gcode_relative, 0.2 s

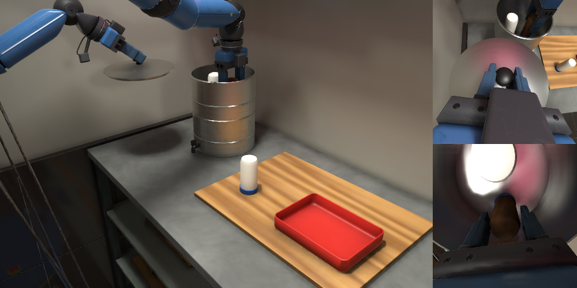R 684 -242 210, 0 0 -100, 96 -30 0, 56. L 523 -20 323, 63 -43 -64, -57 -82 0, 33. Base. Camera -342 -816 614, 76 47 -45, 52 -86 -2

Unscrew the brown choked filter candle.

T1 G91 G1 X-0.2 Y0.2 Z0.5 A-0.1 B-0.4 C-23.2 S56.0
T2 G91 G1 X0.0 Y0.0 Z0.0 A0.0 B0.0 C0.0 S1.1
